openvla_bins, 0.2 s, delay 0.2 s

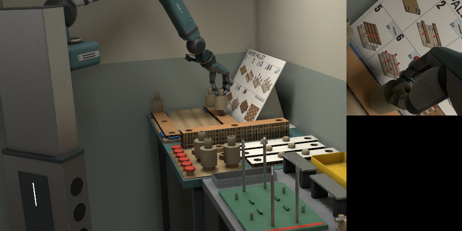R 195 -99 2087, 6 96 26, 89 -17 43, 17, tips 15 30 124, 22 61 126, 4 63 125. Base. Camera 563, -6 -97 -25

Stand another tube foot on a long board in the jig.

129 136 129 128 128 128 4 128 128 128 128 128 128 128 128 128 128 128 128
